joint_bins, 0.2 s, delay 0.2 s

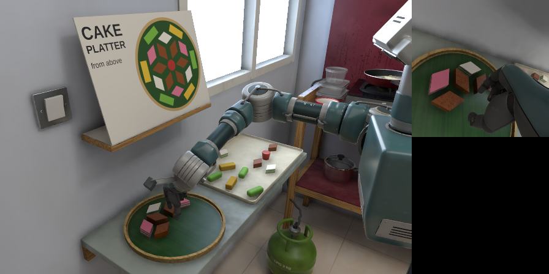R joints 93 15 -109 90 -119 91 -57, 587 -11 71, 0 0 -100, 72 -70 0, 25, tips 14 19 124, 15 74 125, 7 44 74, -10 40 66, -21 39 59. Torso joints 631. Base. Camera 238 673 666, 31 -85 -42, -94 -34 1

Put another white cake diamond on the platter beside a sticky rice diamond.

131 154 124 155 122 128 136 66 128 128 128 128 128 128 128 128 128 128 128 128 128 128 128 128 128 128 128
